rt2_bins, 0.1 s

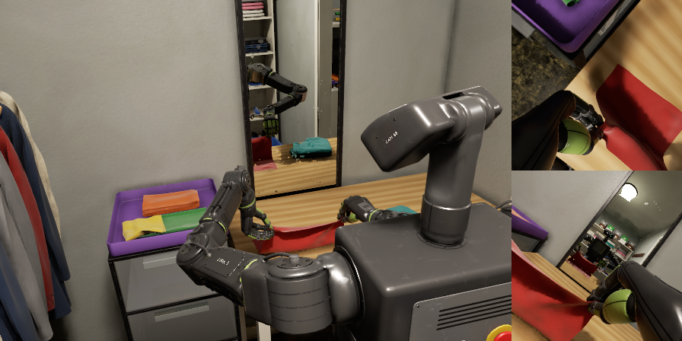R 613 -106 924, 67 18 -72, 70 18 69, 0, tips 14 41 125, 21 50 125, 4 50 127, -13 47 122, -28 49 109. L 616 133 926, 0 -80 -60, -26 -58 77, 0, tips 15 -48 121, 23 -54 125, 5 -51 126, -13 -47 122, -27 -49 109. Base. Camera -412 358 1580, 90 -17 -40, -21 -98 -6

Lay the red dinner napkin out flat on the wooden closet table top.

0 123 128 123 128 128 128 255 128 128 128 128 128 128 128 128 128 128 128 128 128 128 128 123 128 123 129 129 130 255 128 128 128 128 128 128 128 128 128 128 128 128 128 128 128 128 128 128
